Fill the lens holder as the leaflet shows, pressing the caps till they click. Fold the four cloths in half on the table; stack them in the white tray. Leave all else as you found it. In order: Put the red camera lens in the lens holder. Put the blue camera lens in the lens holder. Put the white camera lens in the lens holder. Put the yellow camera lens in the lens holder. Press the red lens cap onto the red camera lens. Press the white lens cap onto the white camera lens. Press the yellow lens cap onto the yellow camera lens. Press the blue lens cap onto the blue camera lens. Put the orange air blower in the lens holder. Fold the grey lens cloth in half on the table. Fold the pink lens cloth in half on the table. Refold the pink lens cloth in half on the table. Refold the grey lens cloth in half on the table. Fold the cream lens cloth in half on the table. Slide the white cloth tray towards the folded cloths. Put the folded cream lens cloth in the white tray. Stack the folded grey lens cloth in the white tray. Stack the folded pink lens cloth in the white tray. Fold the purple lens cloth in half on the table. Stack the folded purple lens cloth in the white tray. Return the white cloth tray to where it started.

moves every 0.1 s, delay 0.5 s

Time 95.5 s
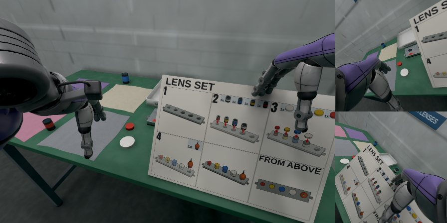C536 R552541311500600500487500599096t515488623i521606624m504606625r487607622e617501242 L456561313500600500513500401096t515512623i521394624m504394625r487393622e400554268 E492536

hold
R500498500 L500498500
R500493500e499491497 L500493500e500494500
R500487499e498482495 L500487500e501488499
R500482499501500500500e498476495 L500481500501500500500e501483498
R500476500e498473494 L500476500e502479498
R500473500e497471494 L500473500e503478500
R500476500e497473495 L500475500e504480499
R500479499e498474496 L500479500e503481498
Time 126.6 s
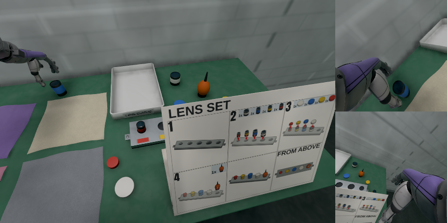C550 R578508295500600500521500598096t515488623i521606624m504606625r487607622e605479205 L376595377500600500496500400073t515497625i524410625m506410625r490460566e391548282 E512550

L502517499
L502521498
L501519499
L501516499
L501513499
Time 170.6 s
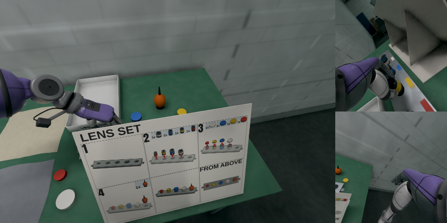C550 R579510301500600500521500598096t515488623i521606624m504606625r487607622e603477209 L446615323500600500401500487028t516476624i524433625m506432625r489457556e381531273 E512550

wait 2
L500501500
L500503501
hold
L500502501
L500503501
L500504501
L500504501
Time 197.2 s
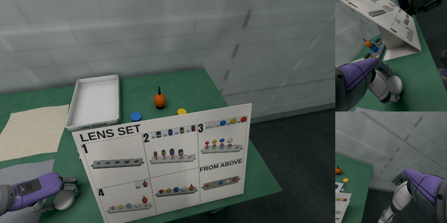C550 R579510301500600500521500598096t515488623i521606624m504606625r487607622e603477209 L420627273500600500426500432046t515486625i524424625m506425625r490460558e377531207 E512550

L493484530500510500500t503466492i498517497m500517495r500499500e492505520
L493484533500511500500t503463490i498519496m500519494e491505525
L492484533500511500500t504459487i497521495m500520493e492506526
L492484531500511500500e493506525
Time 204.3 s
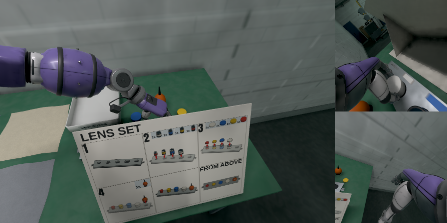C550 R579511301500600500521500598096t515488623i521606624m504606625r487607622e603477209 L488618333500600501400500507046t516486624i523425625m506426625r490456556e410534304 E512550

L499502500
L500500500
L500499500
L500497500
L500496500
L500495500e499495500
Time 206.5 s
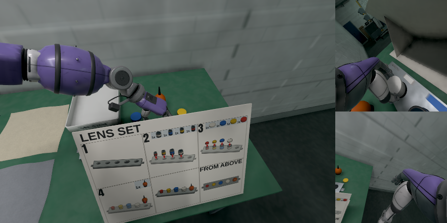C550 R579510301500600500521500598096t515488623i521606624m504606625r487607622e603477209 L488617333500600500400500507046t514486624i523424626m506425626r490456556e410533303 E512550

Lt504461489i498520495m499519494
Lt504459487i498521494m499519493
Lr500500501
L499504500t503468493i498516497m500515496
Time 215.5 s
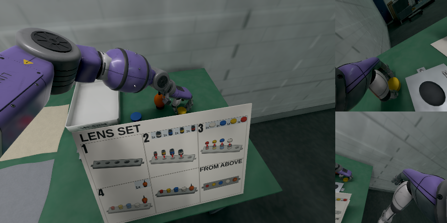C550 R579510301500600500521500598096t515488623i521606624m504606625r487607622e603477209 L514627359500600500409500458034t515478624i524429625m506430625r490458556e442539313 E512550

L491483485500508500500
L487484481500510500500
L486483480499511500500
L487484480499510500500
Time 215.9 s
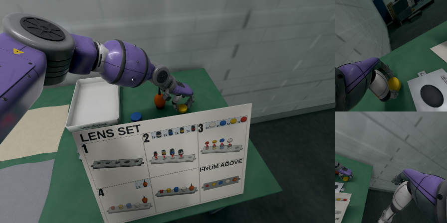C550 R579510301500600500521500598096t515488623i521606624m504606625r487607622e603477209 L514621359500600500409500460034t515478624i524429625m506430625r490458556e440533314 E512550

L486484482500510500500
L481488485500508500500e477493492
L473494487499505500500
L470497489499504500500
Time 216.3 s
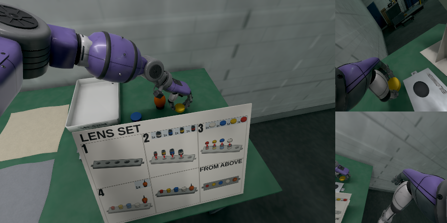C550 R579510301500600500521500598096t515488623i521606624m504606625r487607622e603477209 L509613351500600500404500472034t515478624i524429625m506430625r490458556e431529312 E512550

L470498489499504500500
L472498489499504500500i497522493r500499500
L471498488500504501500
L466499488500502501500e473498483
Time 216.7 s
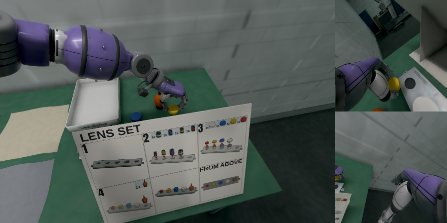C550 R579511301500600500521500598096t515488623i521606624m504606625r487607622e603477209 L501608345500600501401501483034t515478624i524429625m506430625r490458556e420527309 E512550

L462499489e471498479
L459499489499499500500e469500475
L460499488499498500500e470501473
L459501488e471503471
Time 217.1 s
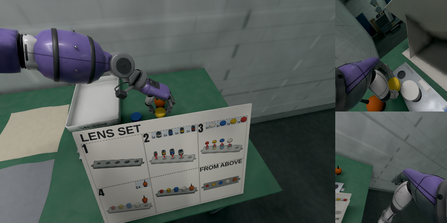C550 R579511301500600500521500598096t515488623i521606624m504606625r487607622e603477209 L488607340500600500401500489034t515478624i524429625m506430625r490457556e408528302 E512550

L458500489500499500500e474503471
L457500488500499500500e475502469
L460502487
L472503488
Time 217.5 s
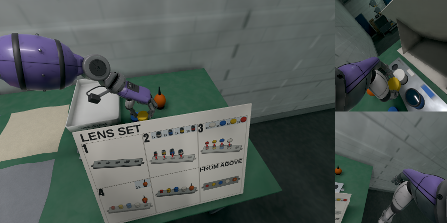C550 R579511301500600500521500598096t515488623i521606624m504606625r487607622e603477209 L471607335500600500401500488034t515478624i523429625m506430625r490457556e395527292 E512550

L483506489
L488508489
L489508490
L494507493
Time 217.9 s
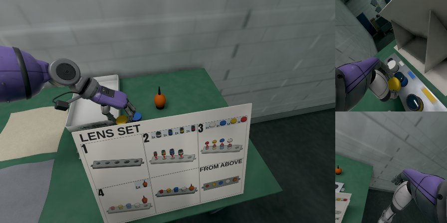C550 R579510301500600500521500598096t515488623i521606624m504606625r487607622e603477209 L453607329500600500401500487034t515478624i523429625m506430625r490457556e384528279 E512550

L499507496
L501507498
L501506499
L501504499
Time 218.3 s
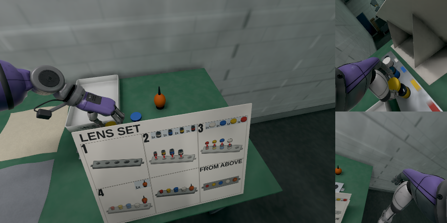C550 R579510301500600500521500598096t515488623i521606624m504606625r487607622e603477209 L447610325500600500401500487034t515478624i523429625m506430625r490457556e381530273 E512550

hold
hold
hold
hold
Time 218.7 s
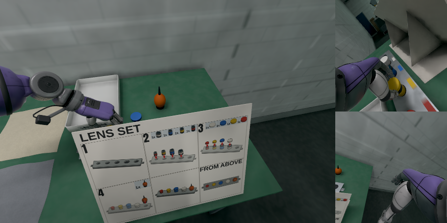C550 R579510301500600500521500598096t515488623i521606624m504606625r487607622e603477209 L446613323500600500401500487034t515478624i523429625m506430625r490457556e381531273 E512550

hold
hold
L499503501
L499506503
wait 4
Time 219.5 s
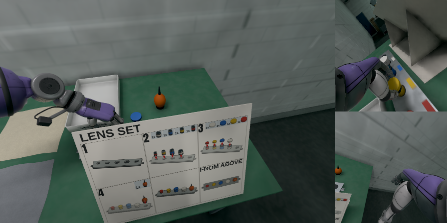C550 R579510301500600500521500598096t515488623i521606624m504606625r487607622e603477209 L446613323500600500401500487034t515478624i523429625m506430625r490457556e381531273 E512550

hold
L499501500
L499502500
L500503500
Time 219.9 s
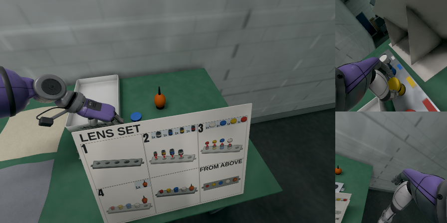C550 R579510301500600500521500598096t515488623i521606624m504606625r487607622e603477209 L446614324500600500401500487034t515478624i523429625m506430625r490457556e381531274 E512550

L500504500
L500504500
L501504500
L500504500
L500505500
L500506500
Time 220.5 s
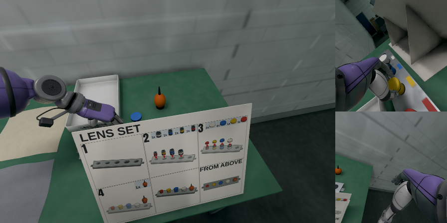C550 R579510301500600500521500598096t515488623i521606624m504606625r487607622e603477209 L446615324500600500401500487034t515478624i523429625m506430625r490457556e382531274 E512550

L500507500
L499508500
L499508500
L499508500
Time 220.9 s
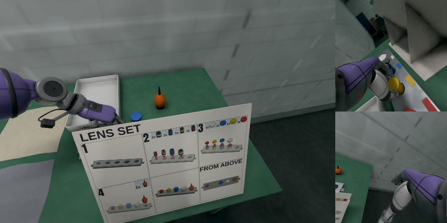C550 R579510301500600500521500598096t515488623i521606624m504606625r487607622e603477209 L446616324500600500401500487034t515478624i523429625m506430625r490457556e382532275 E512550

hold
Lm500517494
hold
hold
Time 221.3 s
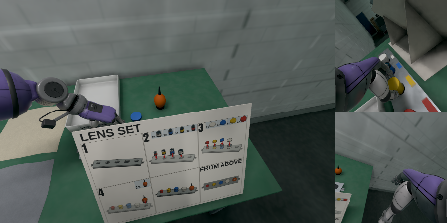C550 R579510301500600500521500598096t515488623i521606624m504606625r487607622e603477209 L446617324500600500401500487034t515479624i523429625m506431625r490457556e382532275 E512550

L499505500
L499502500
L499500501
L499498501
L499497500
L500496500
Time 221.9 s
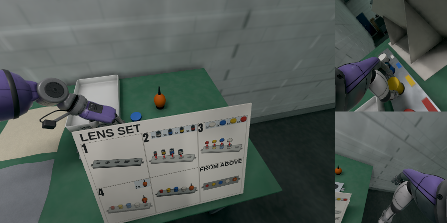C550 R579510301500600500521500598096t515488623i521606624m504606625r487607622e603477209 L446617324500600500401500487034t515479624i523430625m506431624r490457556e382532275 E512550

hold
L500498500
hold
hold
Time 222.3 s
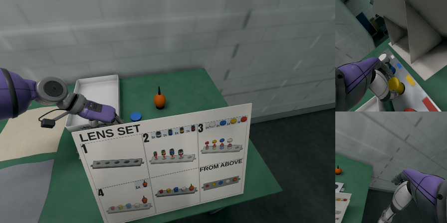C550 R579510301500600500521500598096t515488623i521606624m504606625r487607622e603477209 L446616324500600500401500487034t515479624i523429625m506431625r490457556e382532274 E512550

hold
L500498499
L500496499
hold
hold
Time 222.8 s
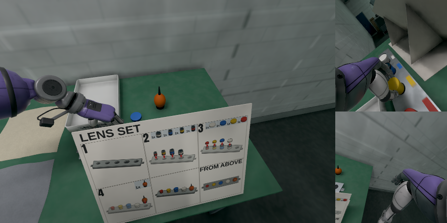C550 R579510301500600500521500598096t515488623i521606624m504606625r487607622e603477209 L446615324500600500401500487034t515479624i523429625m506431625r490457556e382532274 E512550

hold
hold
hold
L500502500
L500504500
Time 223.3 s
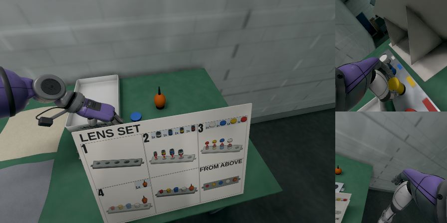C550 R579510301500600500521500598096t515488623i521606624m504606625r487607622e603477209 L446614324500600500401500487034t515479624i523429625m506431625r490457556e381531273 E512550

L500505500
L500505500
L500505500
L500505500
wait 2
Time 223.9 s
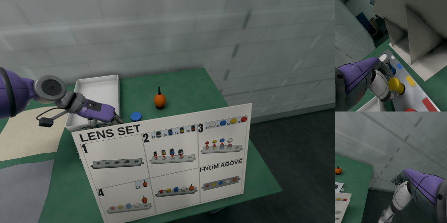C550 R579510301500600500521500598096t515488623i521606624m504606625r487607622e603477209 L446616324500600500401500487034t515479624i523429625m506431625r490457556e382532274 E512550

hold
Lt501479495i499511497m500509497
Lt500501500i500501500m500501500
Li500499500m500499500
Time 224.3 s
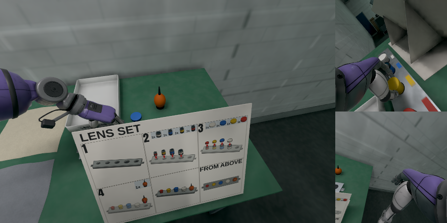C550 R579510301500600500521500598096t515488623i521606624m504606625r487607622e603477209 L446617324500600500401500487034t515479624i523429625m506431625r490457556e382532275 E512550

Lt500501500i500498500m500498500
Lt500501500i500498500m500498500
Lt500502500i500498500m500497500
Lt500507500i499492500m500492500r500501504
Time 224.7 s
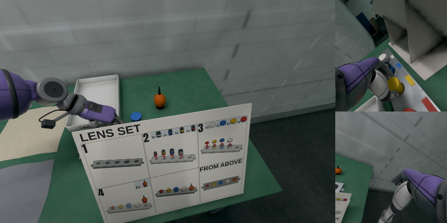C550 R579510301500600500521500598096t515488623i521606624m504606625r487607622e603477209 L446617324500600500401500487036t515481624i524429625m506430625r490457556e382532275 E512550

Lt500505500i500492500r500502506
Lt500503500i500495500r500503507
Li501500500r500501505
L500497500t500499500i500502500r500501504
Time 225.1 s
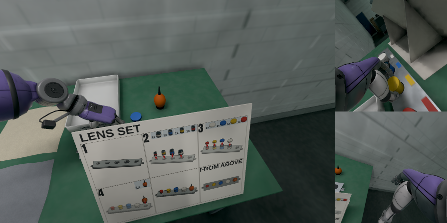C550 R579510301500600500521500598096t515488623i521606624m504606625r487607622e603477209 L446618324500600500401500487040t515482624i524426625m506428625r490457556e382532275 E512550

L500491500
L500487501r500500502
L500486501e498494497
L499486501e499494498
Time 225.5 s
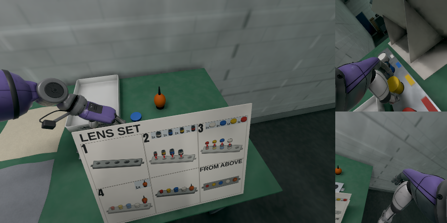C550 R579510301500600500521500598096t515488623i521606624m504606625r487607622e603477209 L446618324500600500401500487052t515487624i524419625m506421625r490460563e382532275 E512550

L499486501
L500489501
hold
hold
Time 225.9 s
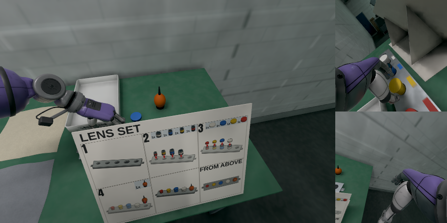C550 R579510301500600500521500598096t515488623i521606624m504606625r487607622e603477209 L446612325500600500401500487050t515486624i524421625m506421625r490460566e381531273 E512550

hold
L505500511500492500500t500506500i500494500m501494500
L510501521500485500500t500508500i500492500m501492500
L513502524500482500500t500507500
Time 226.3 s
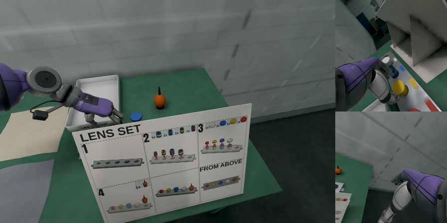C550 R579511301500600500521500598096t515488623i521606624m504606625r487607622e603477209 L446609325500600500401500487050t515486624i524421625m506421625r490460566e381530272 E512550

L513502525500482500500m500497500
L512500525500482500500
L513501525501482500500
L515508524501482500500e514502519
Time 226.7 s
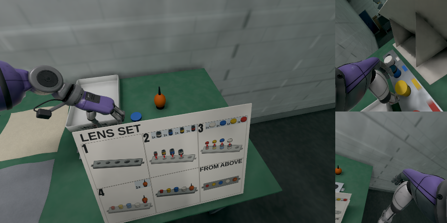C550 R579510301500600500521500598096t515488623i521606624m504606625r487607622e603477209 L448609329500600500403500476059t515490624i524416625m506416625r490460566e382530275 E512550

L517514523500482500500e516508520
L519518523500481500500
L518518522501482500500
L512517514501489500500
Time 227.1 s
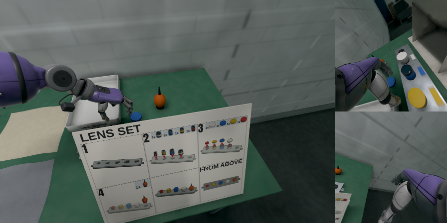C550 R579510301500600500521500598096t515488623i521606624m504606625r487607622e603477209 L454610340500600500413500451065t515494624i524413625m506413625r490460566e387528282 E512550

L504515506501495500500
L500515503
L500513502
L500508502500499500500
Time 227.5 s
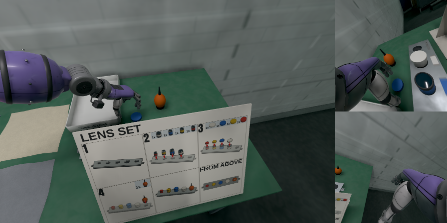C550 R579511301500600500521500598096t515488623i521606624m504606625r487607622e603477209 L461617350500600499429499429065t515494624i524413625m506413625r490460566e395532291 E512550

L500503501
L500500500500500500500
hold
hold
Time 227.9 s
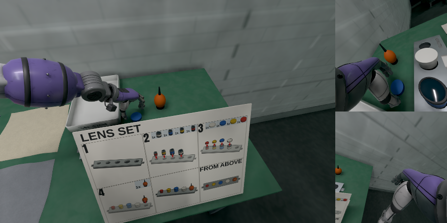C550 R579511301500600500521500598096t515488623i521606624m504606625r487607622e603477209 L463623352500600500433500426065t515494624i524413625m506413625r490460566e398536294 E512550

hold
L501509502
L502516504
L502514504
L501509502
L500506500
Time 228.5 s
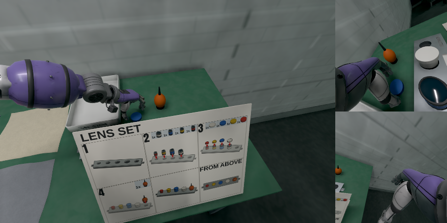C550 R579511301500600500521500598096t515488623i521606624m504606625r487607622e603477209 L463624352500600500433500426065t515494624i524413625m506413625r490460566e398536294 E512550

L500506499
L500504500
hold
hold
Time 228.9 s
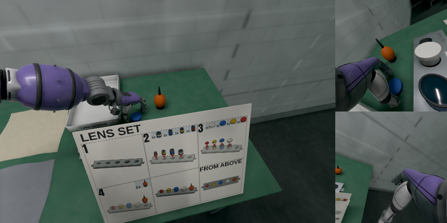C550 R579511301500600500521500598096t515488623i521606624m504606625r487607622e603477209 L463629354500600500433500426065t515494624i524413625m506413625r490460566e400539296 E512550

hold
Lt500494500i500506500m500505500
hold
Lt500494500
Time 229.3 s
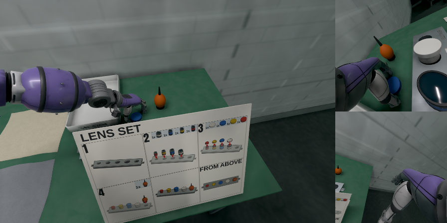C550 R579511301500600500521500598096t515488623i521606624m504606625r487607622e603477209 L463631354500600500433500426065t515494624i524413625m506413625r490460566e401540296 E512550

Lt500495500i500505500m500505500
Lt500496500i500505500m500505500
Lt500496500i500505500
Lt500496500i500505500m500505500
Lt500496500i500505500m500505500
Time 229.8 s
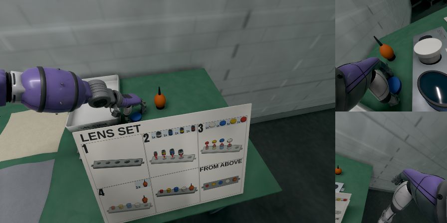C550 R579511301500600500521500598096t515488623i521606624m504606625r487607622e603477209 L463631354500600500433500426055t515488624i524419625m506418625r490460566e401540296 E512550

Lt500501500i500499500
Li500499500m500501500
Lt501485498i499507499m500505499r500500499
Lt502469493i499515497m499512496r500500497
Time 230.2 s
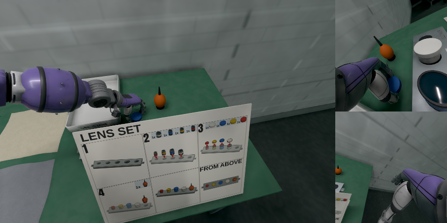C550 R579511301500600500521500598096t515488623i521606624m504606625r487607622e603477209 L463631354500600500433500426046t515484624i524424625m506423625r490460566e401540296 E512550

Lt503460487i498520495m499519493
Li498520495r500500497
Lt504462487i497522494m500521493r500500497
hold
Lr500500497
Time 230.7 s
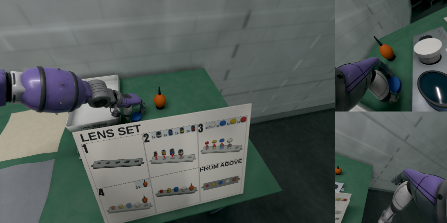C550 R579511301500600500521500598096t515488623i521606624m504606625r487607622e603477209 L463631354500600500433500426041t515482624i524425625m506425625r490460565e401540296 E512550

Lr500499497
hold
L500499500t504461486m499520493r500499497
L500496499
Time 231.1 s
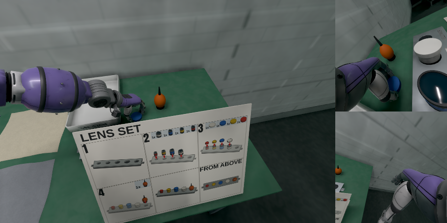C550 R579511301500600500521500598096t515488623i521606624m504606625r487607622e603477209 L463631354500600500433500426040t515481624i524426625m506426625r490460561e401540296 E512550

L499495499
L500494500r500499499
L500495500
L500496500
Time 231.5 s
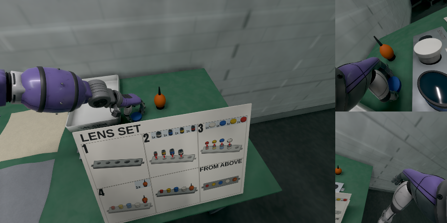C550 R579511301500600500521500598096t515488623i521606624m504606625r487607622e603477209 L463630354500600500433500426040t515481624i524426625m506427625r490459558e401540296 E512550

L500493500
L500488500500501500500
L500484500500502500500e497487500
L500483499500503500500
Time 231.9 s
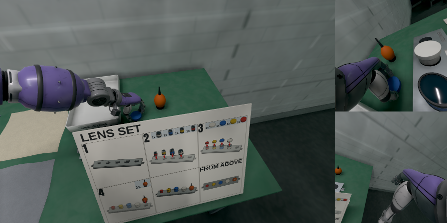C550 R579511301500600500521500598096t515488623i521606624m504606625r487607622e603477209 L463628353500600500433500426040t515481624i524426625m505427625r490458556e400539295 E512550

L500483497500506500500
L499482492500512500500
L500483488500517500500
L501483487500518500500
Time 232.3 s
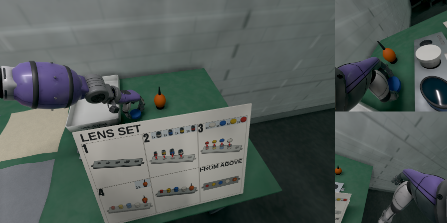C550 R579511301500600500521500598096t515488623i521606624m504606625r487607622e603477209 L463623353500600500432500427040t515481624i524426625m505427625r490457556e399535295 E512550

L500483486499518500500
L500483486499518500500
L500486486500518500500
L502493486500516500500
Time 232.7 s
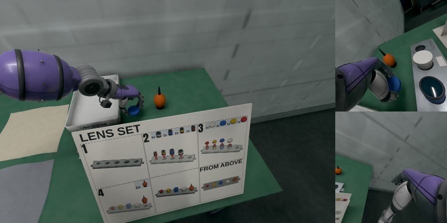C550 R579510301500600500521500598096t515488623i521606624m504606625r487607622e603477209 L463615349500600500419500441040t515481624i524426625m505427625r490457556e396530293 E512550

L502498485500514500500
L503499484500514500500
L503499485499514500500e500499500
L502500485499514500500
